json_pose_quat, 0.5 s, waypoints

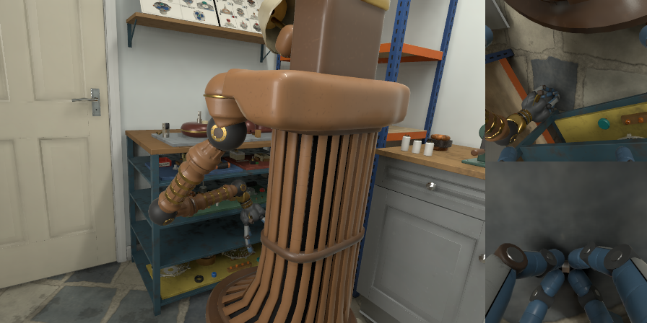R 355 -569 19, 0 0 -100, 94 -34 0, 13, tips 0 -16 178, 17 0 178, 0 17 178, -16 0 178. L 321 -174 405, -29 -40 -87, -19 92 -36, 195, tips 0 110 179, 110 0 179, 0 -110 179, -110 0 179. Base. Camera -690 767 1123, 77 -59 -24, -60 -80 6
{"right": {"position": [0.355, -0.569, 0.019], "rotation": [0.001, -0.817, -0.576, 0.001], "gripper": 0.013, "thumb": [0.000, -0.016, 0.178], "index": [0.017, 0.000, 0.178], "middle": [0.000, 0.017, 0.178], "ring": [-0.016, 0.000, 0.178]}, "left": {"position": [0.321, -0.174, 0.405], "rotation": [0.163, 0.065, -0.965, 0.195], "gripper": 0.195, "thumb": [0.000, 0.110, 0.179], "index": [0.110, 0.000, 0.179], "middle": [0.000, -0.110, 0.179], "ring": [-0.110, 0.000, 0.179]}, "base": [0.000, 0.000, 0.000]}

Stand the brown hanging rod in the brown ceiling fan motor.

{"right": {"position": [0.347, -0.560, 0.018], "rotation": [0.002, -0.803, -0.596, 0.002], "gripper": 0.011, "index": [0.015, 0.000, 0.177], "middle": [0.000, 0.015, 0.177], "ring": [-0.015, 0.000, 0.177]}, "left": {"rotation": [0.162, 0.064, -0.965, 0.196], "thumb": [0.000, 0.109, 0.179], "index": [0.109, 0.000, 0.179], "middle": [0.000, -0.109, 0.179], "ring": [-0.109, 0.000, 0.180]}}
